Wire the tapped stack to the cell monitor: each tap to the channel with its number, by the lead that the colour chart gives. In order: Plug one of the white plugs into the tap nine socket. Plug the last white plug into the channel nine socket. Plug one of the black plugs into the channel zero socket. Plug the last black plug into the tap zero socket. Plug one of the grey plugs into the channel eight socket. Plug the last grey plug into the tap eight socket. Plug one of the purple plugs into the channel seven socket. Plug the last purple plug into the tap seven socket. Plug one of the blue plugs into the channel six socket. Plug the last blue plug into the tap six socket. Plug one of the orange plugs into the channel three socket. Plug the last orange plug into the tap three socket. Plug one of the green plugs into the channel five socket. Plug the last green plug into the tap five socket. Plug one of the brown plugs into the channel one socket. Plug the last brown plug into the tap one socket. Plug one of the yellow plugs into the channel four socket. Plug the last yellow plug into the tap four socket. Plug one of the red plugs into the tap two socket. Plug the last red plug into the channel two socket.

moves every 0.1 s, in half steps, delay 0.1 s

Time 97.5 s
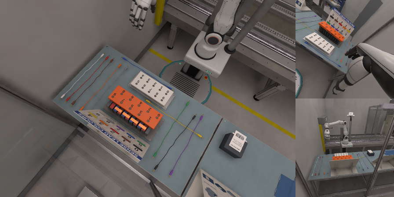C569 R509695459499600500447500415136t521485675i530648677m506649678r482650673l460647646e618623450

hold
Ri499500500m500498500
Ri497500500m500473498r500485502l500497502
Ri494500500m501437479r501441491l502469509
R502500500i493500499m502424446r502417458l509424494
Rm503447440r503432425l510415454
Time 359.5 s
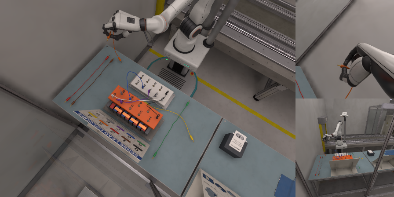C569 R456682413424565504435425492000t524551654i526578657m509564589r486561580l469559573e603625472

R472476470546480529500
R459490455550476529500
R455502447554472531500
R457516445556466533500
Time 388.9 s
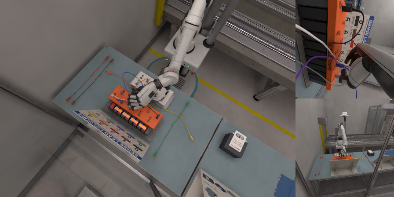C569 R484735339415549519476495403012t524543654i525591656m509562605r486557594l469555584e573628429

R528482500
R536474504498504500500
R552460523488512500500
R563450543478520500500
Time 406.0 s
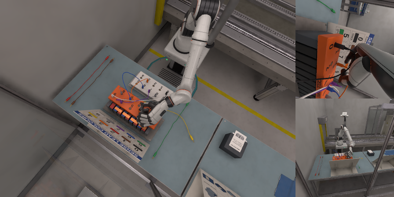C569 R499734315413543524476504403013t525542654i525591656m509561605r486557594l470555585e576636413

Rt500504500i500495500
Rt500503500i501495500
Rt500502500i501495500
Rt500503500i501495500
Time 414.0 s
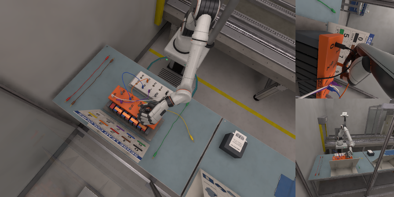C569 R499734316413543524476504403000t525555654i526578658m510561594r486557583l470558575e576636413

R500506502
R500510504
R500514504m500502498r500502499l500501499
R502516504
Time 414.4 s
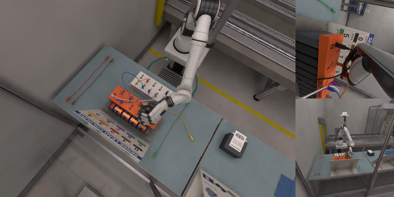C569 R499734316413543523476504403000t524555654i526578658m510563590r486558581l469559573e576636412

R502518504
R502522504r500502499
R502522504
hold
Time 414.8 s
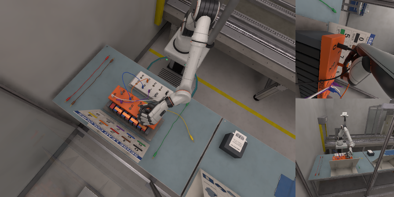C569 R498736315413543523476503403000t523555654i526577657m510564589r486561580l469560572e576637412

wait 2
R502508504t503515492i503485490m500499501r499500501l501499501
R502500504t502504497i501496495m499498507r500497504l501499502
R504498504t501491502i499509499m499499507r500499507l501498506
Rt501487501i498513500m500499509r500498508l501498507
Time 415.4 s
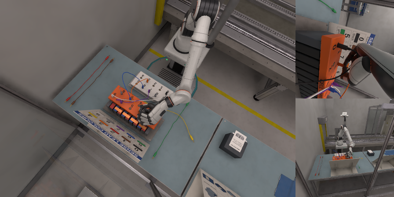C569 R498736316413543523476504403000t523555654i526578657m509563591r486560581l469559573e576636412

Rt500486501i498513501m500500505r500499505
Rt500494499i499506500m500500503r500500503l500499502
Ri500501500m500500503r500500503l500500502
Rm500500503l500500502
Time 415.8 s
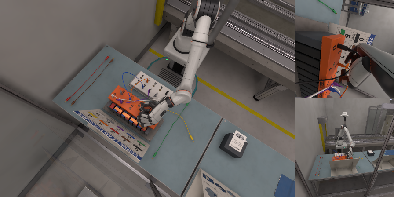C569 R499736316413543523476504403014t524542655i524592657m509562600r486558589l470557580e576636412

Rm500500503r500500503l500500502
Rm500500503r500499502l500500502
Rm500500503r500499502
Rl501499501
R502498502l501499501
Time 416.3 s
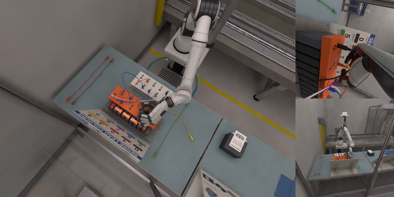C569 R499736316413543524476504403013t524542654i525591657m509562605r486557593l469556584e576636412

R506492502
R512484500
R518474500500494500500
R524466502500486500500
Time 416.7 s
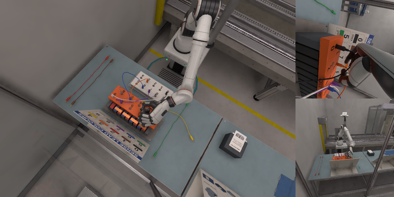C569 R501734315413543523477504403013t524542654i525591657m509562605r486557594l470555584e576636413

R528462514498472498500
R528464526498460494500
R520474536500460494500
R512486536500464494500
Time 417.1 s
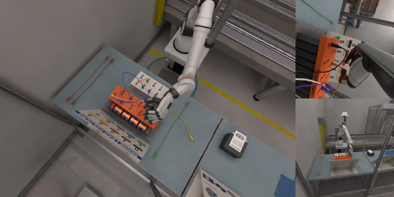C569 R507726317410544502499504400013t524542654i525591657m509562605r486557594l470555584e578629426

R506496534500470496500
R502498534500474496500
R500498532500478496500
R500498528500480496500
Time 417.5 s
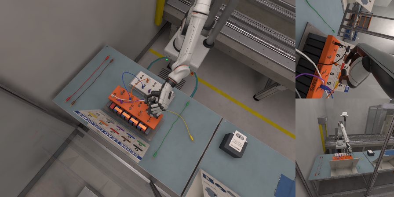C569 R509725323413546482522504402013t524542654i525591657m509562605r486557594l470555584e579624441

R500500526500482496500
R498500526500484496500
R498500524498484498500
R498500524500486498500
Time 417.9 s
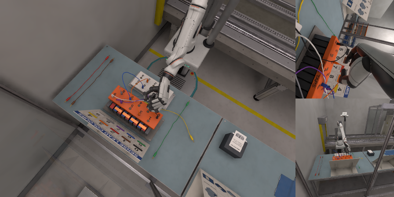C569 R509725327417547471535503406013t524542654i525591657m509562605r486557594l470555584e580623448

R498500524500486498500
R498500522500486498500
R498502524500484498500
R498502526500484498500
